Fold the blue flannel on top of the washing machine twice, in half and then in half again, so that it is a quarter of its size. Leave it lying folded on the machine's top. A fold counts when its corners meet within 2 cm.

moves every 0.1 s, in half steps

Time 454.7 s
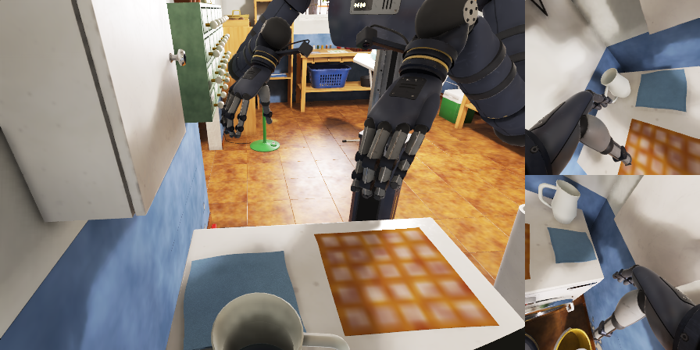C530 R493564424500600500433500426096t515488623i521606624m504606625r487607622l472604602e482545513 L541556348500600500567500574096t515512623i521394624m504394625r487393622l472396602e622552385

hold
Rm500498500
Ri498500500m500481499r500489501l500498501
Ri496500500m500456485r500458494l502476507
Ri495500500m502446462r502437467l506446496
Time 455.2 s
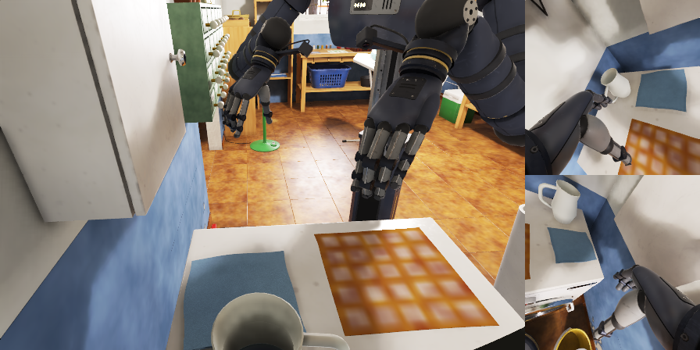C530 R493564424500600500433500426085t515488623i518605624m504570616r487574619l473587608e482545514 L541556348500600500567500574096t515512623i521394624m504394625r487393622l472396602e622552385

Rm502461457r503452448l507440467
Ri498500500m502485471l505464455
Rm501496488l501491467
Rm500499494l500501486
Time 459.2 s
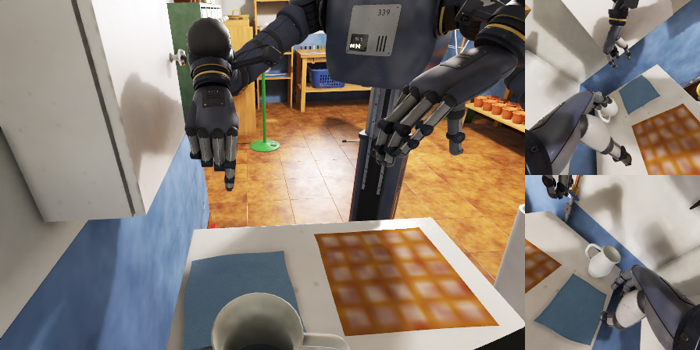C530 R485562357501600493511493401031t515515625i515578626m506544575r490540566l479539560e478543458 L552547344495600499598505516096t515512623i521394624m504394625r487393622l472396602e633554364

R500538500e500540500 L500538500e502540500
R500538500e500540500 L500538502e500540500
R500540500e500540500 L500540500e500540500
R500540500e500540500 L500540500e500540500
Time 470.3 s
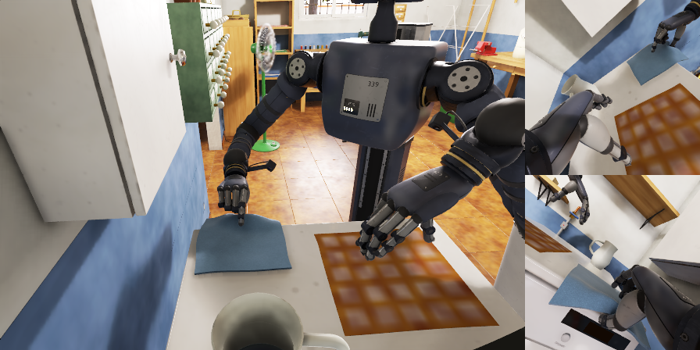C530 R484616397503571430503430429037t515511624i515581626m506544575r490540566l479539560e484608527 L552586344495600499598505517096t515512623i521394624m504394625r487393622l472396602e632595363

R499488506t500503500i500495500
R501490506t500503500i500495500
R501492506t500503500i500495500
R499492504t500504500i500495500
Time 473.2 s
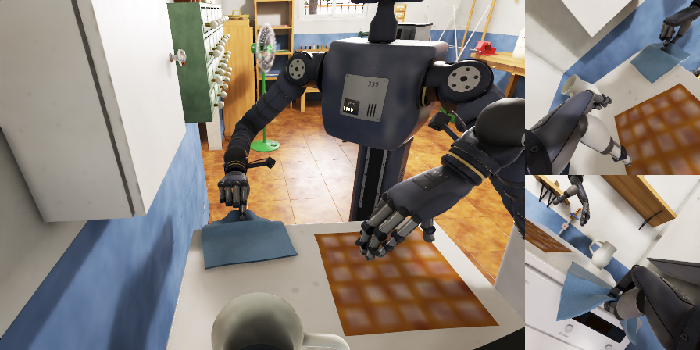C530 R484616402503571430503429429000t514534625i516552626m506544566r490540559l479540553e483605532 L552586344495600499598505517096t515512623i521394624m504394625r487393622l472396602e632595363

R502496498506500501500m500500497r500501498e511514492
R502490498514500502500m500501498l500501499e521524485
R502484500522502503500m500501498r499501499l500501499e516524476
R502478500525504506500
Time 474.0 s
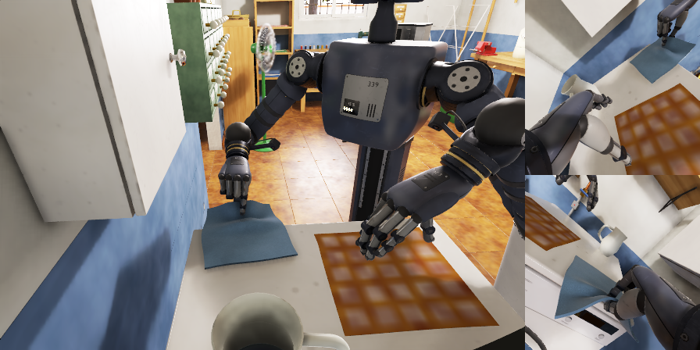C530 R484610402496590456504456410000t515534625i517551626m506545562r490543556l478542551e482609518 L552586344495600499598505517096t515512623i521394624m504394625r487393622l472396602e632595363

R503480492531502509500
R501482492531500509500
R502484488533500509500
R504486486533500509500
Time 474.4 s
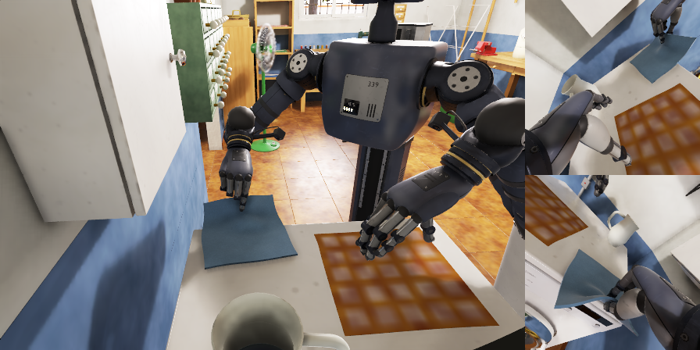C530 R485606401488597478506479402000t515534625i517551625m506545562r490543556l478542551e475604503 L552586344495600499598505517096t515512623i521394624m504394625r487393622l472396602e632595363

R505488483531500509500
R505488479531500509500i503482492
R506490475533498507500
R505492470534496505500t502523492i503482492
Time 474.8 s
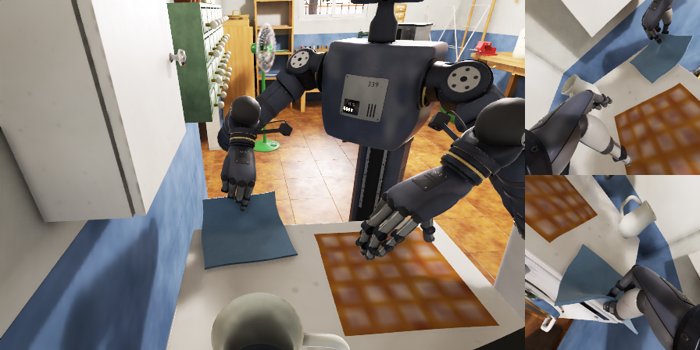C530 R486604397482598502507503400000t516533626i518550625m506545562r490543556l478542551e472597485 L552586344495600499598505517096t515512623i521394624m504394625r487393622l472396602e632595363

R506494464529496507500
R508494461523496506500
R509498459510496502500
R509500459496494497500
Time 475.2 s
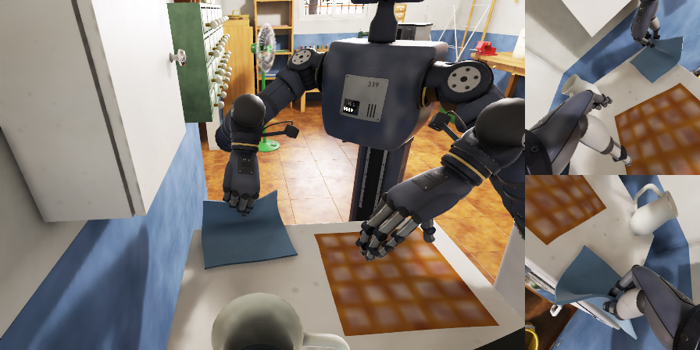C530 R487603390479596518509520403000t516533626i518550625m506545562r490543556l478542551e473590470 L552586344495600499598505517096t515512623i521394624m504394625r487393622l472396602e632595363

R504502474
R501500492496500499500
hold
hold
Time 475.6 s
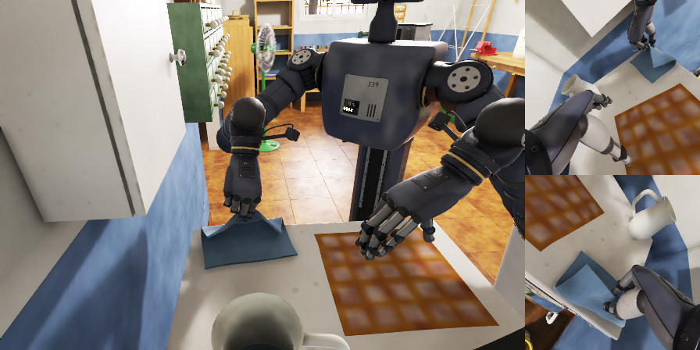C530 R488603386479597515511518402000t516533626i518550625m506545562r490543556l478542551e474590469 L552586344495600499598505517096t515512623i521394624m504394625r487393622l472396602e632595363

hold
hold
hold
hold
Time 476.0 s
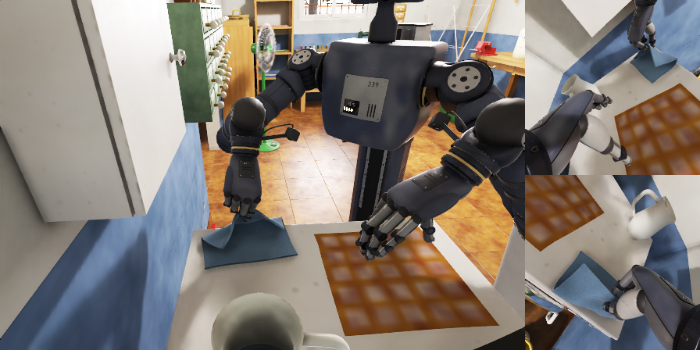C530 R488603386479597515511517402000t516533626i518550625m506545562r490543556l478542551e474590469 L552586344495600499598505517096t515512623i521394624m504394625r487393622l472396602e632595363

hold
hold
hold
hold
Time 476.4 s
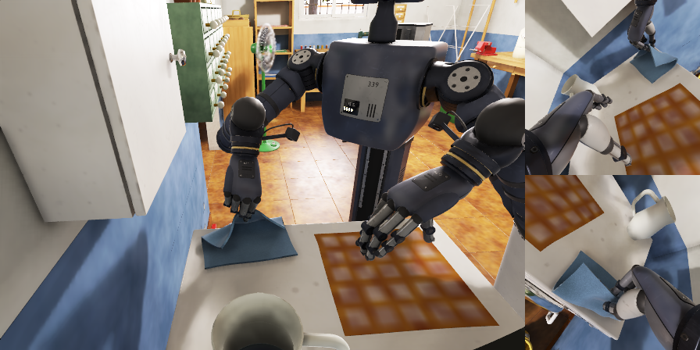C530 R488603386479597515511517402000t516533626i518550625m506545562r490543556l478542551e474590469 L552586344495600499598505517096t515512623i521394624m504394625r487393622l472396602e632595363

hold
hold
hold
hold
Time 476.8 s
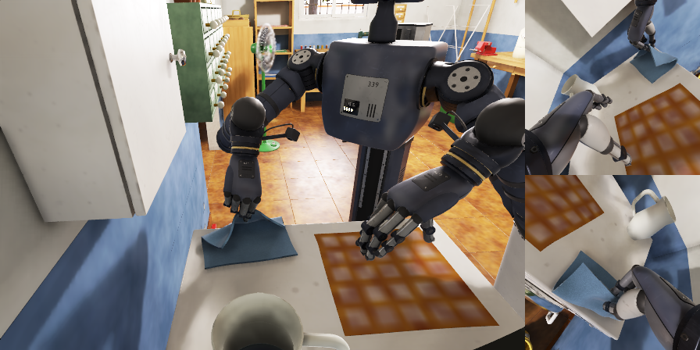C530 R488603386479597515511517402000t516533626i518550625m506545562r490543556l478542551e474590469 L552586344495600499598505517096t515512623i521394624m504394625r487393622l472396602e632595363

hold
hold
hold
hold
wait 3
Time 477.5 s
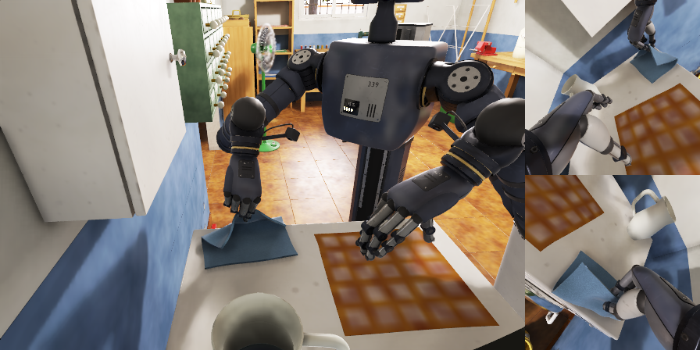C530 R488603386479597515511517402000t516533626i518550625m506545562r490543556l478542551e474590469 L552586344495600499598505517096t515512623i521394624m504394625r487393622l472396602e632595363

R500504488491496494500
R502508474483492489500
R503512470476492486500
R505516468470492483500
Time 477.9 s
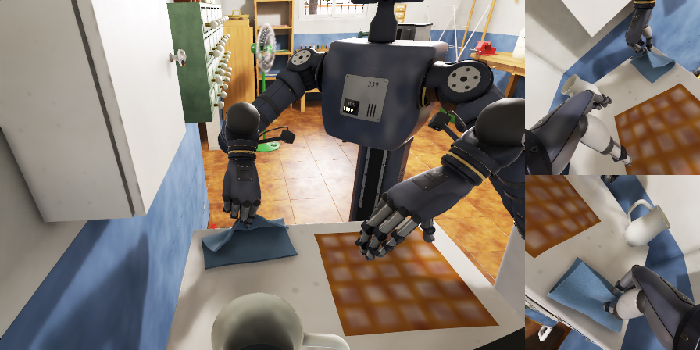C530 R488605381486599503516505401000t516533626i518550625m506545562r490543556l478542551e475593471 L552586344495600499598505517096t515512623i521394624m504394625r487393622l472396602e632595363

R502522474469494481500
R501528480470498483500
R499530492480500489500
R500528500491500492500
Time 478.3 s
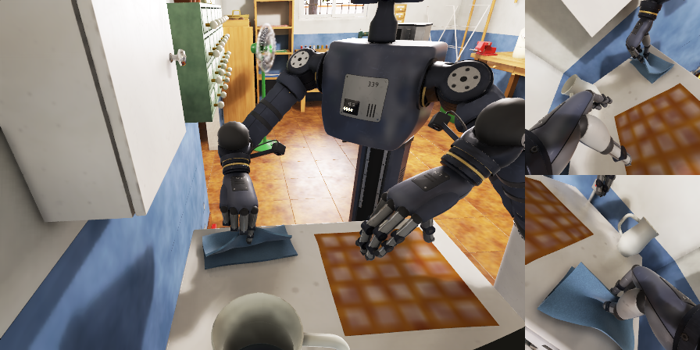C530 R489610376498599483518484403000t516534625i518551625m506545562r490543556l478542551e479601478 L552586344495600499598505517096t515512623i521394624m504394625r487393622l472396602e632595363

R500516502
R500506500
hold
hold
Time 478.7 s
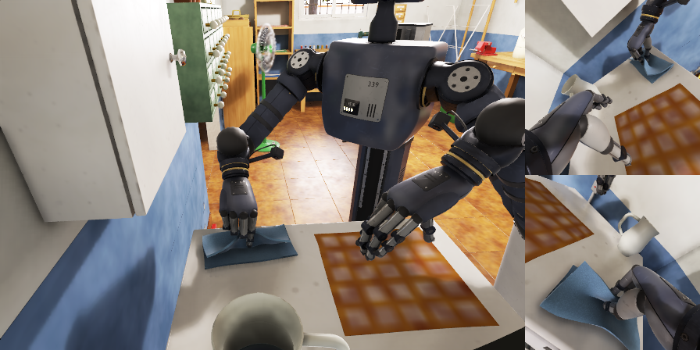C530 R489612376499598482518483403000t516534625i518551626m506545562r490543556l478542551e479602479 L552586344495600499598505517096t515512623i521394624m504394625r487393622l472396602e632595363

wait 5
R500500500t501516494i501489495m500500502r500500502l500499501
R500498500t500503497i499504499m500499506r500499504l501499502
Rt500493499i498516500m500497509r500498508l501498507
R500496500t500490500i498517500m500499509r500499505l500498505
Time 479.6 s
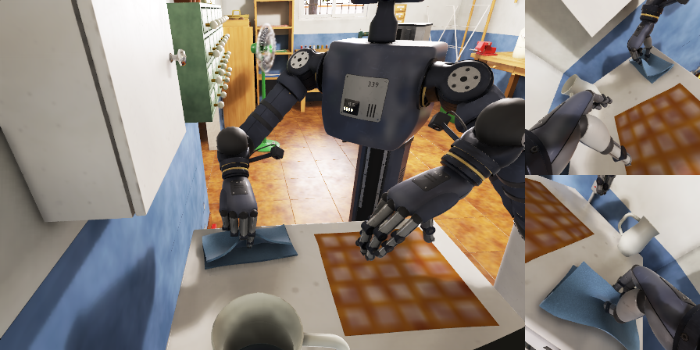C530 R489612376499598482518483403005t515531624i516561625m506543570r490541562l479540556e479602479 L552586344495600499598505517096t515512623i521394624m504394625r487393622l472396602e632595363

R500494500i498514500
R501478496500502500500i499505500r500500502l500500502
R501464492500506498500t500499500
R503462492501516496500i500499500r500500502l501500502
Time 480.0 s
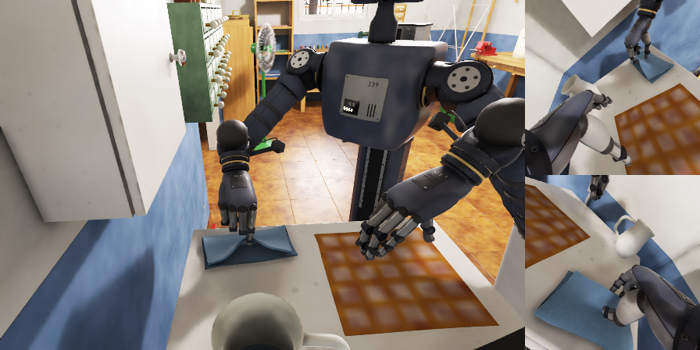C530 R489607375500598483514483402016t515525624i515569625m506543574r490541565l478539558e479601477 L552586344495600499598505517096t515512623i521394624m504394625r487393622l472396602e632595363

R503470494503524496500t500496500i500503500
R500480498505530495500t500490500i500509500r500499501
R500488502505532493500
R502492502503532492500
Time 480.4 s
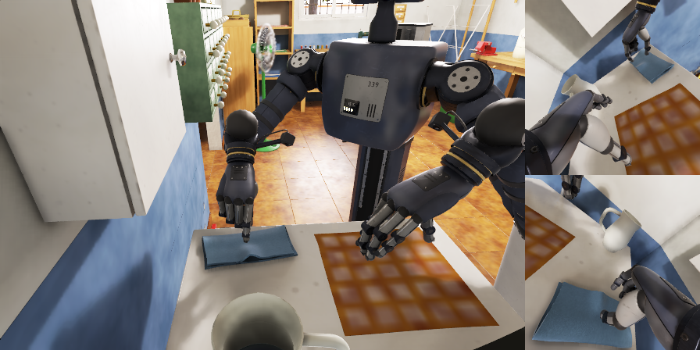C530 R490603375501599485491486401029t515516624i515577625m506543574r490540566l479539559e480600473 L552586344495600499598505517096t515512623i521394624m504394625r487393622l472396602e632595363

R502496502503534492500
R499498504504534490500
R501500504504532490500
R501500504503532492500e506498491
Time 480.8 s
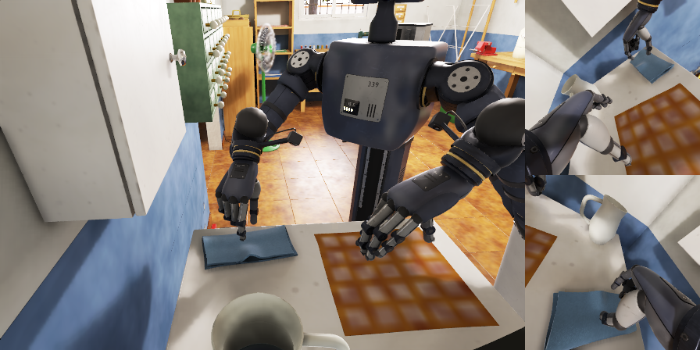C530 R490603376505599487465490407031t515515624i515578625m506543574r490540566l479539559e483602471 L552586344495600499598505517096t515512623i521394624m504394625r487393622l472396602e632595363

R501498504503532492500e495490493
R499498506501532492500
R499500504501530492500e495492495
R499500504499526492500e488486496
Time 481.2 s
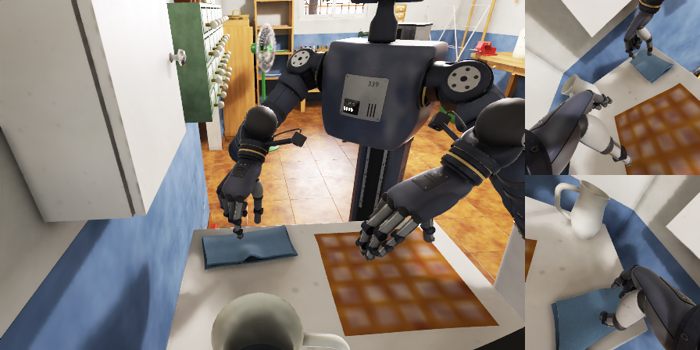C530 R490602376508599487444493418031t515515624i515578625m506543574r490540566l479539559e483600469 L552586344495600499598505517096t515512623i521394624m504394625r487393622l472396602e632595363

R497498504499522494500
R500500502501512496500
R502500500
hold
hold
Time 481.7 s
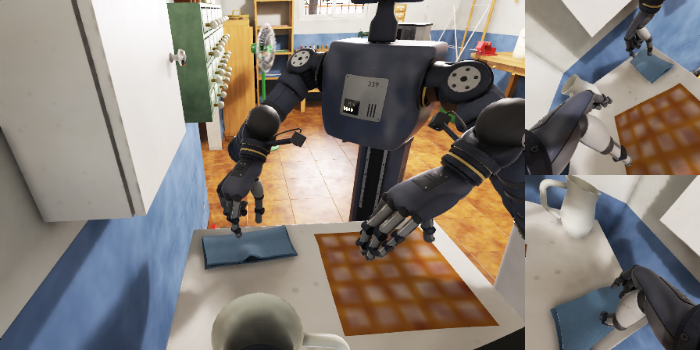C530 R490602377509599486437495422031t515515624i515578625m506543574r490540566l479539559e482599469 L552586344495600499598505517096t515512623i521394624m504394625r487393622l472396602e632595363

R500502500500510500500
R500504500498522498500e497494495
R500508502499526496500e490488498
R498506502499528496500e497492495
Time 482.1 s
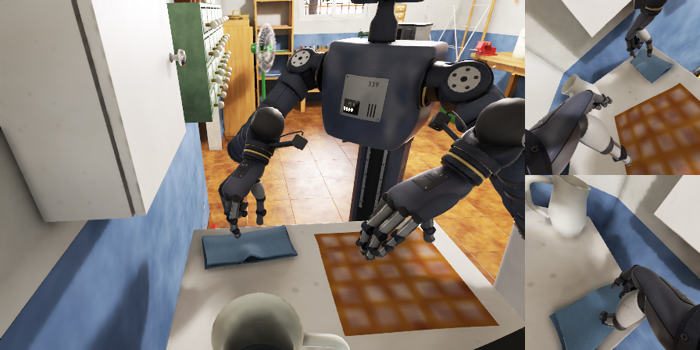C530 R490603377509598484427495431031t515515624i515578625m506543574r490540566l479539559e482598468 L552586344495600499598505517096t515512623i521394624m504394625r487393622l472396602e632595363

R500506502497530495500e499494492
R500508500497530495500e495490491
R498510500499528496500e493486491
R498510502498528498500e493486491
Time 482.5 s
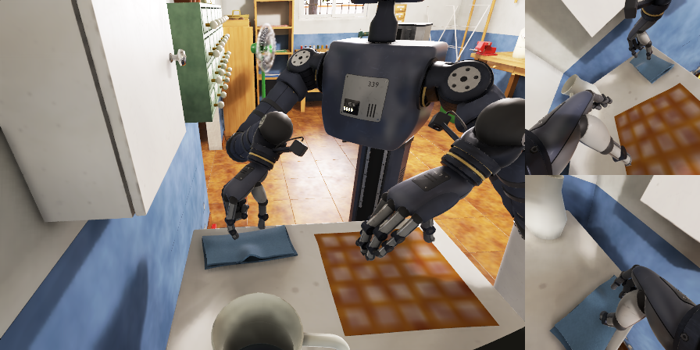C530 R490605377509598480415497447031t515515624i515578625m506543574r490540566l479539559e481596466 L552586344495600499598505517096t515512623i521394624m504394625r487393622l472396602e632595363

R500516502496530497500e495488491
R500522502496530497500e497492493
R500530500496522497500e504502499
R500538500496514497500e509514506
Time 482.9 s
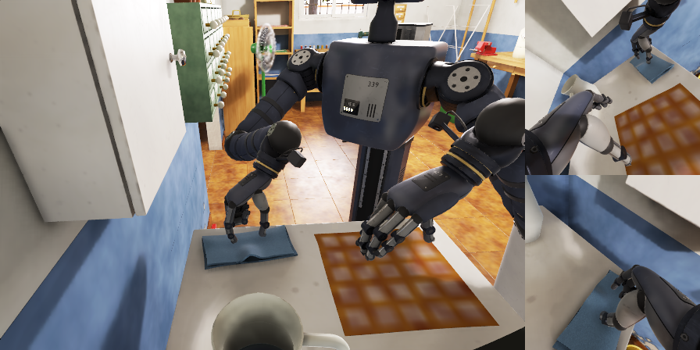C530 R489610377506597476405498468031t515515624i515578625m506543574r490540566l479539559e481595465 L552586344495600499598505517096t515512623i521394624m504394625r487393622l472396602e632595363

R502534502498508498500
R500522502500506500500
R500510500
R500504500500500500500
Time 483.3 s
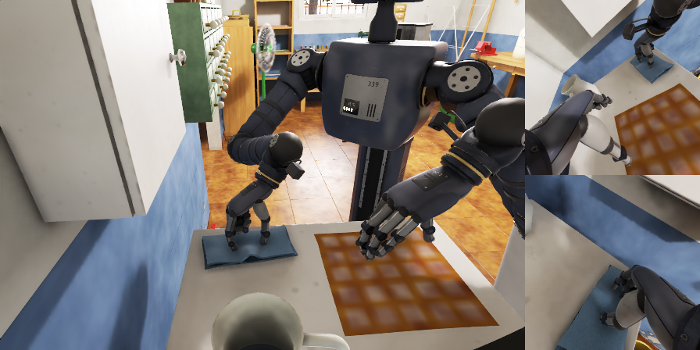C530 R489615377505597475404498473031t515515624i515578625m506543574r490540566l479539559e482597466 L552586344495600499598505517096t515512623i521394624m504394625r487393622l472396602e632595363

hold
hold
R502504500502496500500
R504504501504488501500
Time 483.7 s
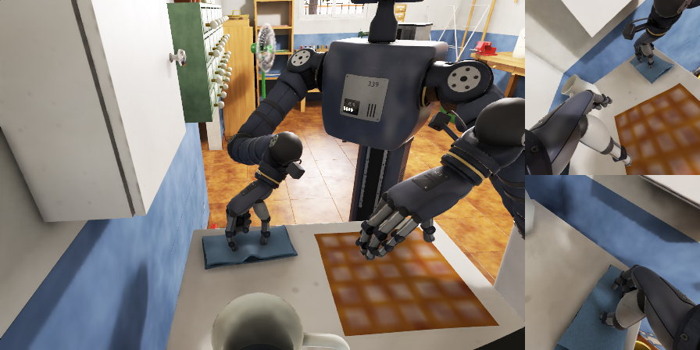C530 R490615377505597475404498472031t515515624i515578625m506543574r490540566l479539559e482597466 L552586344495600499598505517096t515512623i521394624m504394625r487393622l472396602e632595363

R506504501506480503500t499500500
R510504502508474503500
R512504502510470504500
R512504504510468504500
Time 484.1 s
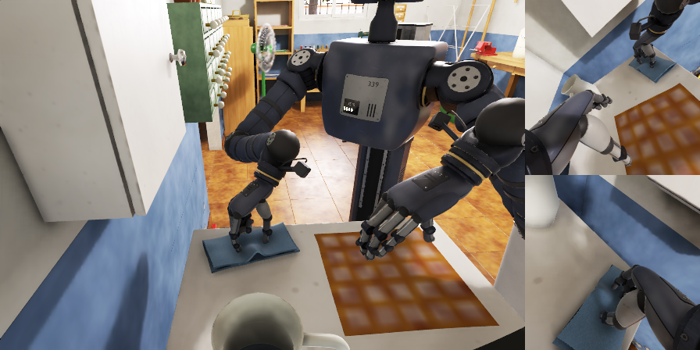C530 R491615377507598481410498455029t516517624i515579625m506543574r490540566l479539559e480596468 L552586344495600499598505517096t515512623i521394624m504394625r487393622l472396602e632595363

R512506504509466506500t498498500
R514506502509464506500
R514506502509464506500t497497500
R515506505509464508500
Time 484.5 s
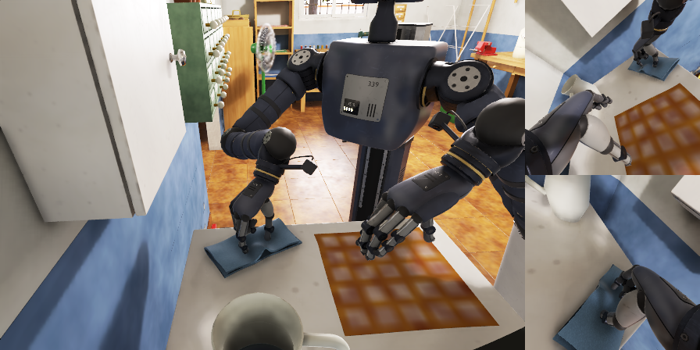C530 R494615378506599490427498432029t515517624i515579625m506543574r490540566l479539559e477594469 L552586344495600499598505517096t515512623i521394624m504394625r487393622l472396602e632595363

R515506505509464508500t497496501
R515508505509464508500
R515508505507464507500
R517508507507464509500t499496500
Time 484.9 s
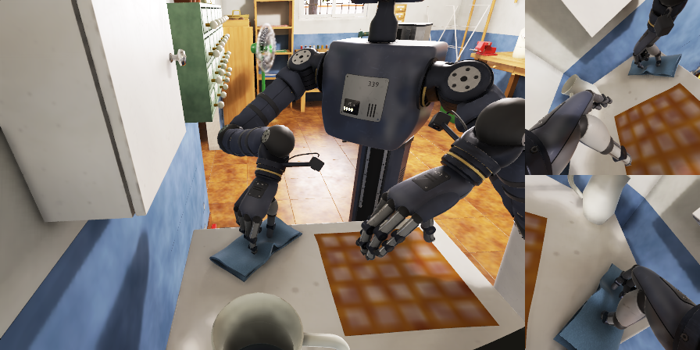C530 R497615379502600497447498415029t514517625i515579625m506543574r490540566l479539559e474592471 L552586344495600499598505517096t515512623i521394624m504394625r487393622l472396602e632595363

R519508507507464509500t499495500
R521508507505464509500
R521506507505464509500t500495500
R521506507505464509500t501495500
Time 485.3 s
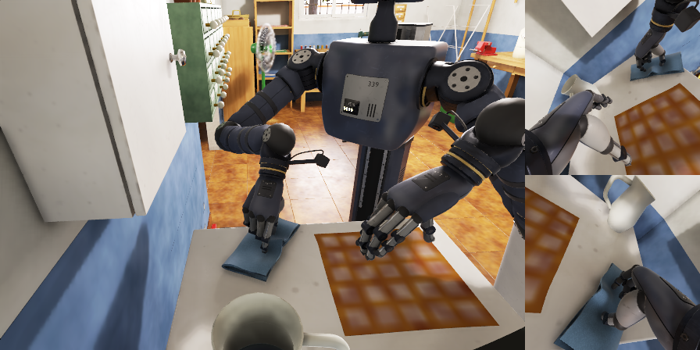C530 R501615380495600500471499404031t513515624i515578625m506543574r490540566l479539559e472590471 L552586344495600499598505517096t515512623i521394624m504394625r487393622l472396602e632595363

R523508508503464509500t502495500
R525506510501464508500
R525506510501464508500t503497501
R525508510501464508500i501500501
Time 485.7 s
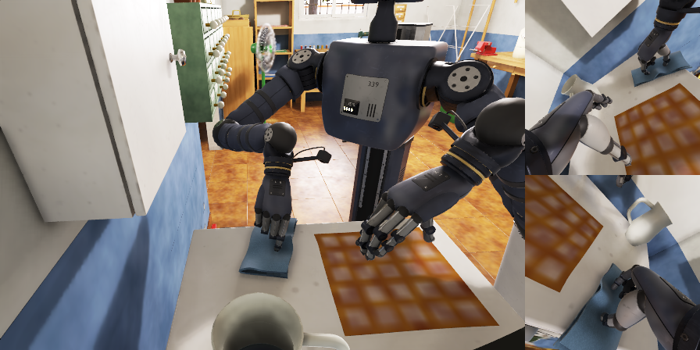C530 R506615382488599499497498400032t513514624i515578625m506543574r490540566l479539559e471588473 L552586344495600499598505517096t515512623i521394624m504394625r487393622l472396602e632595363

R525506508501466508500t503498501
R523508508501468506500t504498500
R519508507501474504500i500501500
R515508508499478504500t504499500
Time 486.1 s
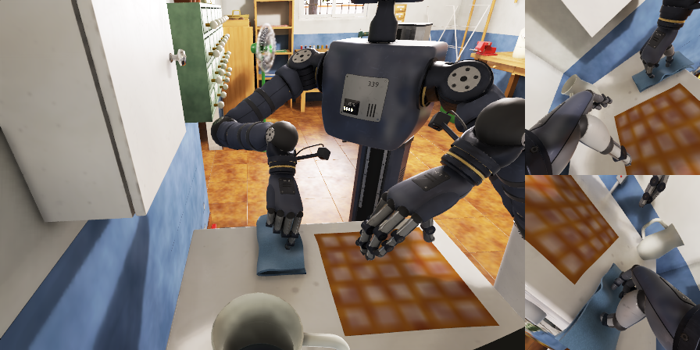C530 R510615383484599496519499402032t514514624i515577626m506543574r490540566l479539559e469586473 L552586344495600499598505517096t515512623i521394624m504394625r487393622l472396602e632595363

R511508506499484504500t504499500
Rt504500500
hold
Ri501501500
hold
Rt501505501i500494500
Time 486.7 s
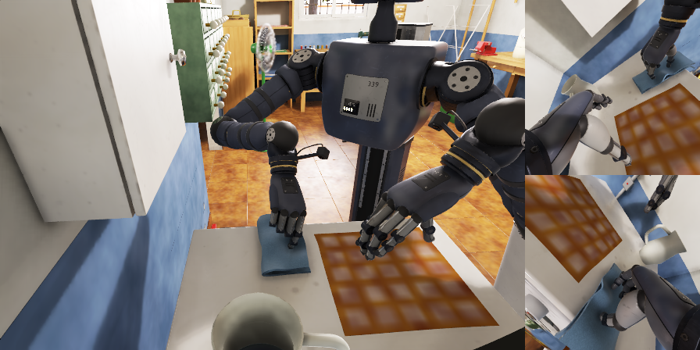C530 R511615383483598495523499403032t515514624i515578626m506543574r490540566l479539559e469586474 L552586344495600499598505517096t515512623i521394624m504394625r487393622l472396602e632595363

R502506500502502498500t501505500i500495500
R502508500502504498500i500494500
R500508500502504500500t501505500i500495500
R500508500504504501500t501505500
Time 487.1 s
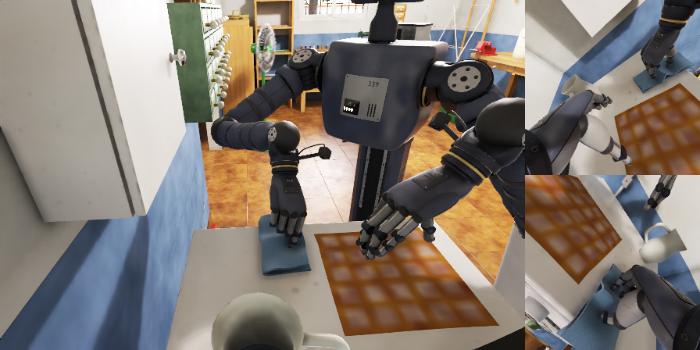C530 R511615383483598496521500402026t514517624i515573626m506543574r490540566l479539559e470586473 L552586344495600499598505517096t515512623i521394624m504394625r487393622l472396602e632595363

R500508500504504501500
R500508500502504500500t501505500
Rt501507499i501491498
Rt502513498i502484497m500500497r500500497l500500498
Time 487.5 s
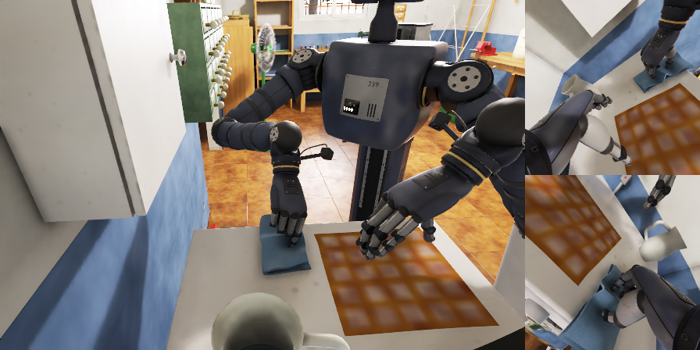C530 R512615383483598497519501402019t514522624i515569625m506543574r490540566l479539559e470586472 L552586344495600499598505517096t515512623i521394624m504394625r487393622l472396602e632595363

R498508502t503517496i503480495l501500497
Rm500500497r500500497
Rt501506499i500495499m500500497r500500497l501501498
Rt500500501i499501501m500500497r500500497l500500498
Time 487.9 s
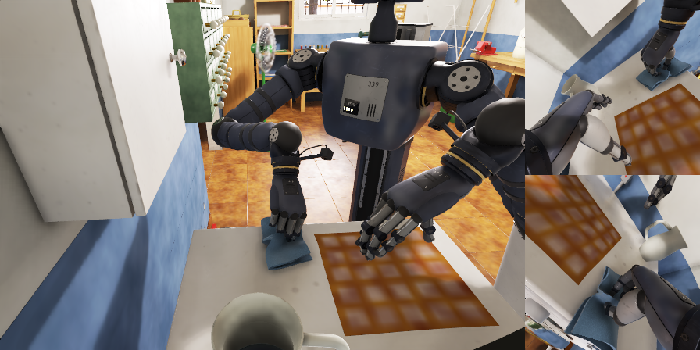C530 R511615383483598498519501402002t515533622i517555622m506543569r490540562l479540556e470586472 L552586344495600499598505517096t515512623i521394624m504394625r487393622l472396602e632595363

Rt500498501i499503501m500500497r500500497l500500498
Ri499503502m500500497r500501498l500500498
Rt500498501m500501498l500501499
Rt500497501m500501500r500502500l500501500
